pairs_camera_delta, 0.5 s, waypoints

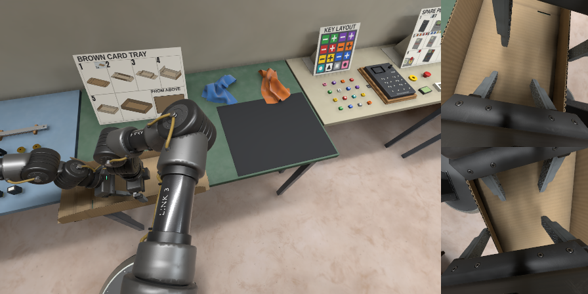R -294 145 789, -4 49 87, -23 -85 47, 108. L -365 148 823, 51 30 81, 23 86 -46, 69. Base. Camera 1606, 4 -48 -88

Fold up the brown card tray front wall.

R: position x=+21 y=+33 z=-23 rotation rx=+0.3 ry=-0.1 rz=+0.1 grip=-18 | L: position x=+0 y=+6 z=+5 rotation rx=-0.4 ry=-0.2 rz=+0.7 grip=+1
